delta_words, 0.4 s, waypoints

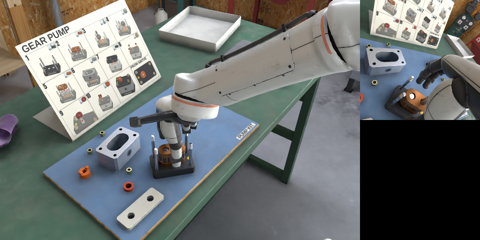R -24 619 633, 0 100 2, -23 -2 97, 84, tips 21 14 177, 34 120 178, 9 119 178, -14 57 89, -30 56 82. Base. Camera 708, 0 64 77, 100 0 0

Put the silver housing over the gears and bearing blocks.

R left 1 up 2 near 1 open 2t500499500i500500500m500501500r500500505l501500503
